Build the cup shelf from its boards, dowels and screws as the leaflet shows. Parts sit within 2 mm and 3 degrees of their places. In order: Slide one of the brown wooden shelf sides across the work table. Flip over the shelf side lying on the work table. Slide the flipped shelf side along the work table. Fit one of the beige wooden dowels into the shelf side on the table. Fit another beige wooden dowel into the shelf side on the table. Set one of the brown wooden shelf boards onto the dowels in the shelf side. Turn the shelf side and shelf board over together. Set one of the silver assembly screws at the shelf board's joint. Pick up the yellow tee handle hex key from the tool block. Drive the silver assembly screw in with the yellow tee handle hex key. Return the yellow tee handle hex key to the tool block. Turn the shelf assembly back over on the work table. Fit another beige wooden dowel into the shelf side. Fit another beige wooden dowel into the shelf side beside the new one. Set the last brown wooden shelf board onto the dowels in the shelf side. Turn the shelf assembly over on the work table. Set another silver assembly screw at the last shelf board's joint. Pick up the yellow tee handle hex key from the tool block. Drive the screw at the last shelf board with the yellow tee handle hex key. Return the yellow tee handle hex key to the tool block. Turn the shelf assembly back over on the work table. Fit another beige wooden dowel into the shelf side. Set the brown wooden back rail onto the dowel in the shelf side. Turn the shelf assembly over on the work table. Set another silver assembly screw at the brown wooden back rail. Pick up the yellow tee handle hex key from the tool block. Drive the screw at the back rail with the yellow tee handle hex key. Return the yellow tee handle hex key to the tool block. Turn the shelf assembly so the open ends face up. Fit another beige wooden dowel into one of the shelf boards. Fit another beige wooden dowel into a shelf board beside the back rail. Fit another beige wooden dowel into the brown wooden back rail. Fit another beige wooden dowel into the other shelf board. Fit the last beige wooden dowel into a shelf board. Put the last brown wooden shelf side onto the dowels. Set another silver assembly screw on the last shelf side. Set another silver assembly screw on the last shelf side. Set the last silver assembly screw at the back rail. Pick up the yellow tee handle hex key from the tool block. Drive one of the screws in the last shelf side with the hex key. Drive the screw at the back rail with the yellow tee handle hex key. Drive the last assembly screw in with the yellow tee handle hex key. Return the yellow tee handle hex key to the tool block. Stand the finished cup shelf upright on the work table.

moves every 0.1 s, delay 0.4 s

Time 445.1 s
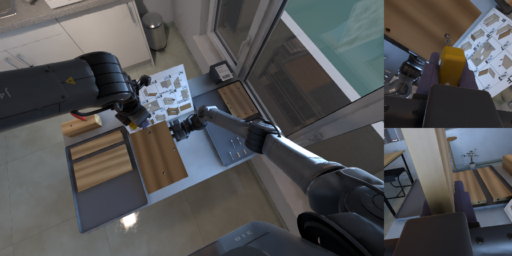C570 R463685300408498460460501592020e563627286 L461631300497600501424497564026e425520248

L501510498499518501500
L500510498499518500500
L500510497499519500500
L501510496500519500500
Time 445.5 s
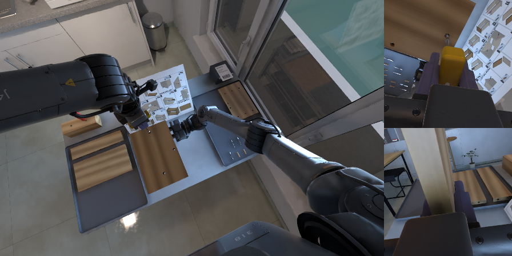C570 R463685300408498460460501592020e563627286 L461631300498600502443497582026e426519247

L501510496500518500500
L501510497499518500500
L499510498499518499500
L499510496500518499500
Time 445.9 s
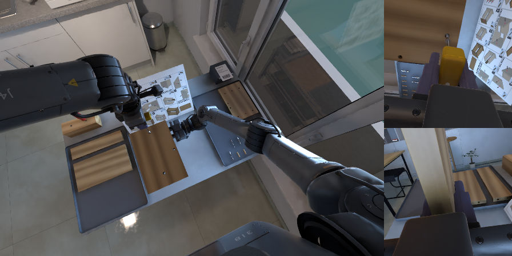C570 R463685300408498460460501592020e563627286 L462631300497600502467497594026e428517247

L501510496500518500500
L501510497499519500500
L501511497499519500500
L501510498499518500500
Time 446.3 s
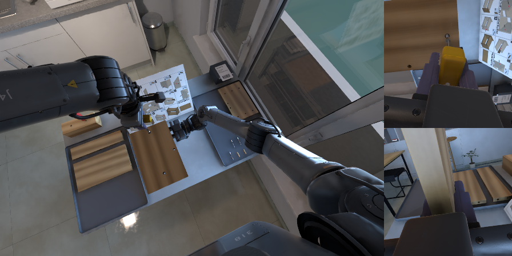C570 R463685300408498460460501592020e563627286 L461631300498600503492497600026e429516247

L501510497499518500500
L501510496500518500500
L500510496500519499500
L500510497499519499500
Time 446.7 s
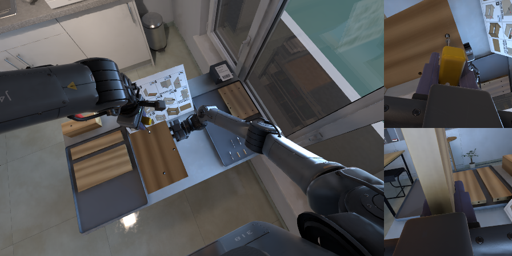C570 R463685300408498460460501592020e563627286 L462631299499600503518497598026e430514246

L501510497499518500500
L501507497499513500500
L502502497499505500500
L501498496500499500500
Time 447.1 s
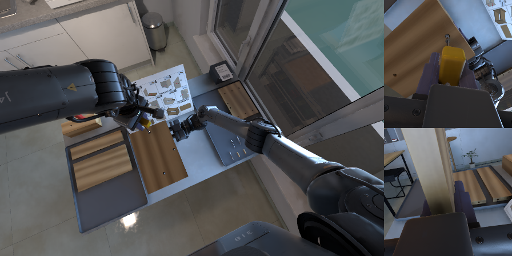C570 R463685300408499460460500592020e563627286 L461631299500600503544497590026e432513246

L500498498500497499500
L499500502499501500500
L500501503
hold
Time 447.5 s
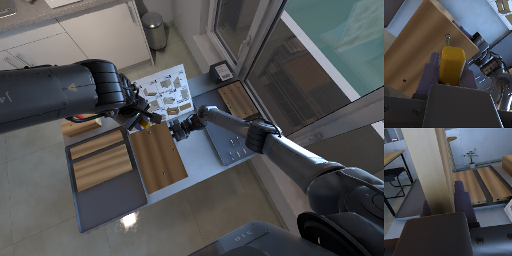C571 R463684300408499460460500592020e563627286 L462631298499600503555498584026e433511246

hold
hold
L500500500
L499500500500501499500e493504500
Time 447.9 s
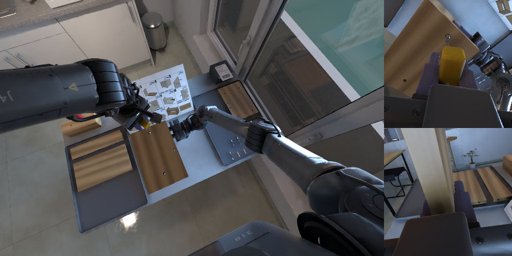C571 R463684300409499460460500591020e563627286 L462631299499600502555499584026e433512246

L499500501499501499500
Le494507502
L500500501499500500500
hold
hold
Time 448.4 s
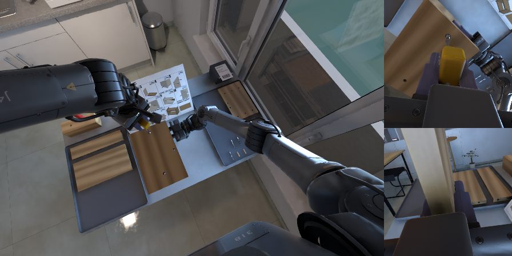C571 R463684300409499460460500591020e563627286 L461631299500600502555498583026e432512246

hold
hold
L500501500
L500502500
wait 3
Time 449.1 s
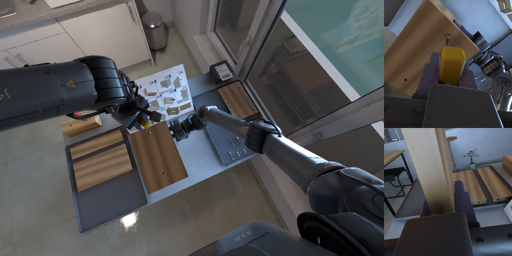C571 R463684300408499460460500592020e563627286 L461631299500600501555499583026e431514246

hold
L500500500
hold
hold
hold
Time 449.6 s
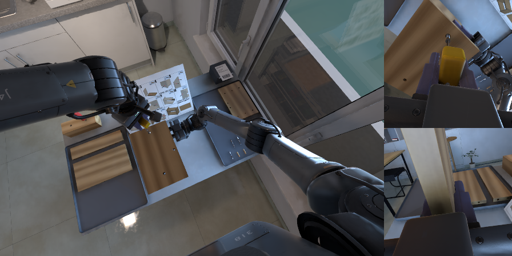C571 R463684300408499460460500592020e563627286 L461631299500600501555499584026e431514246

hold
hold
L500499500
L499498499501500499500
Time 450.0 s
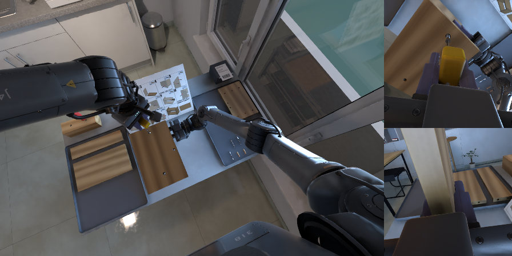C571 R463684300408499460460500592020e563627286 L461631299500600501555499584026e431514246

L499497498502500499500e491501496
L499496499502501499500
hold
hold
hold
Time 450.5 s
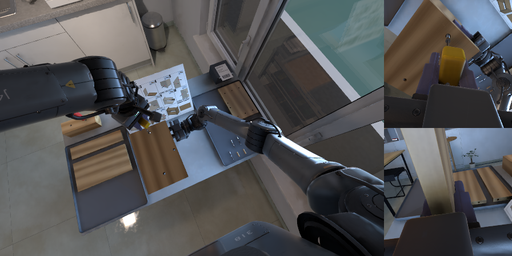C571 R463684300408499460460500592020e563627286 L461631299500600501555499584026e430514246

hold
hold
hold
hold
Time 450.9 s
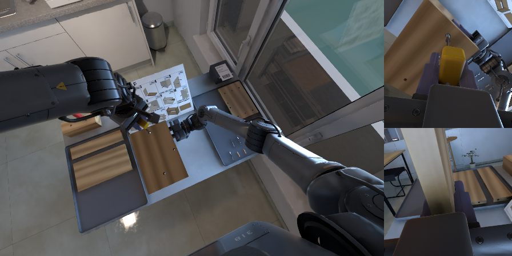C571 R463684300409499459459500591020e563627286 L461630299501600503555497583026e428514245

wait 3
L500499500
L500498500
L500497500e497501499
L500496500
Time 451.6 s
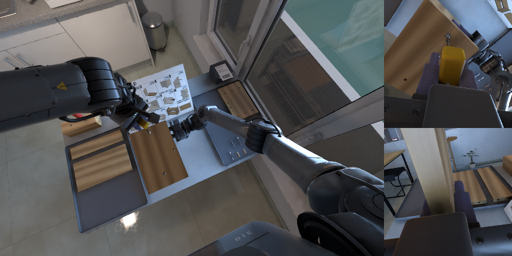C571 R463684300409499459459500591020e563627286 L461630299501600503555497583026e428514245

hold
hold
hold
hold
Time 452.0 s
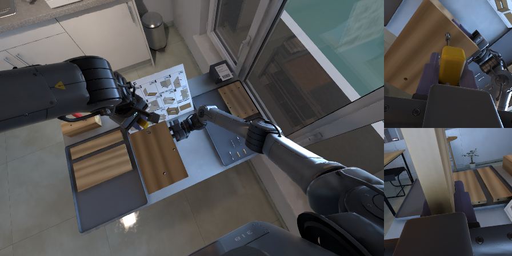C571 R463684300409499459459500591020e563627286 L461629298501600503555497583026e427514244

L500499500500490500500e490510502
L499499500500472500500e480521503
L499500500500460500500
L499500500500456500500
L499499501500456500500
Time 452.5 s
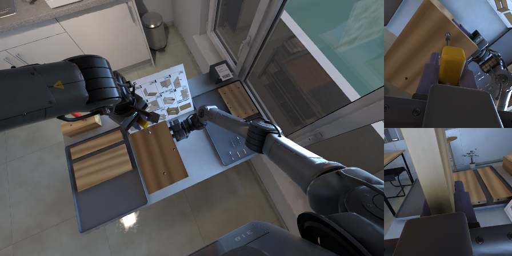C571 R463684300409499459459500591020e563627286 L461629298501600503555497583026e427514244

L500499500500456500500
L500500500500456500500
L500500500500456500500
L500500500500456500500
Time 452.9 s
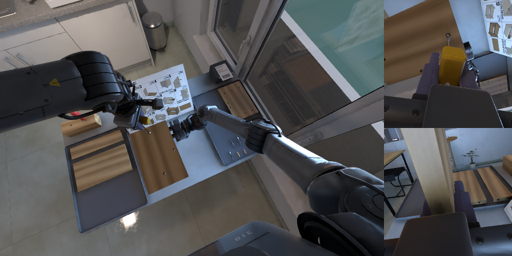C571 R463684300409499459459500591020e563627286 L461628298500600503504497600026e420521245

L499499500500456500500
L500500500500456500500e499507503
L500500500500456500500e502503503
L500500499500456500500
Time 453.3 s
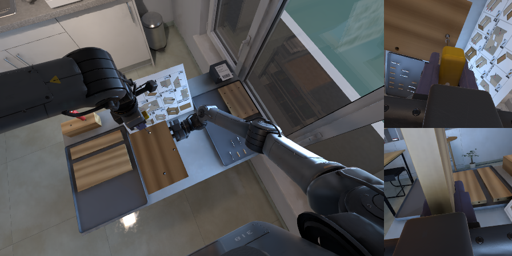C571 R463684300409499459459500591020e563627286 L461628298498600502440497580026e418526247

L500500500500456500500
L500500500500456500500e499508503
L500500500500456500500
L501499500500456500500e500501501
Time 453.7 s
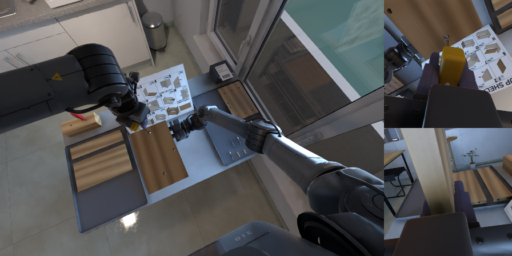C571 R463684300409499459459500591020e563627286 L461628298497600500403497524026e417529248

L500500500499456500500e502498500
L500500500500456500500
L501500500500456500500e497504500
L500500500500456500500e499500500
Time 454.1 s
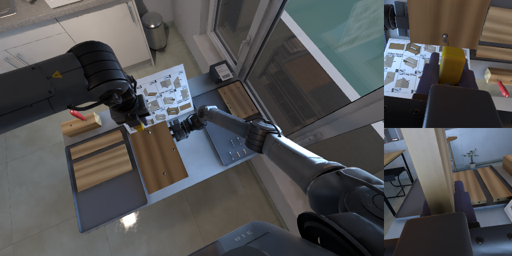C571 R463684300409499459459500591020e563627286 L461628298498600499409497458026e415533248

L500499500500456500500e500497499
L500500500500456500500
L500500501500456500500e496505499
L500500500500456500500e499498498
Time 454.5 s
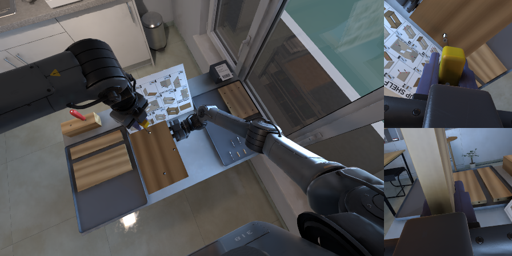C571 R463684300409499459459500591020e563626286 L461628298499600497457497410026e415534249

L500499500500456500500
L500499501500456500500e495506499
L500500500500456500500e497502499
L500500500500466500500e500495498
